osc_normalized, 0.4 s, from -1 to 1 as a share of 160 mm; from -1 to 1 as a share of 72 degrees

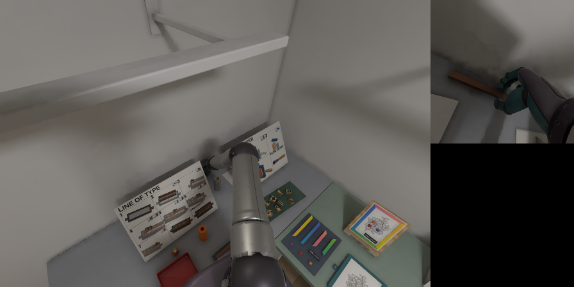R 714 -156 29, 2 -2 -100, 100 2 2, 29, tips 15 25 125, 24 69 126, 6 69 126, -10 40 66, -21 39 60. Base. Camera 18 116 979, 65 -32 -69, -44 -90 0

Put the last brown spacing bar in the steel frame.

[-0.007, 0.012, -0.036, -0.002, -0.002, 0.005, 0.40, 0.000, 0.000, 0.000, 0.000, 0.000, 0.000, 0.000, 0.000, 0.000, 0.000, 0.000, 0.000, 0.000, 0.000, 0.000, 0.000, 0.000, 0.000]
